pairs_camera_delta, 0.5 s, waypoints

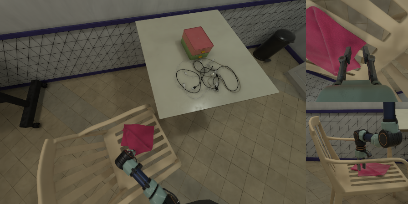R -154 391 764, 1 36 93, -55 78 -29, 33. Base. Camera 1345, 0 -36 -93

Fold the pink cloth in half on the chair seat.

position x=-8 y=-6 z=+31 rotation rx=-0.4 ry=+9.2 rz=+24.1 | base forward=+0 left=+0 turn_left=+0.0
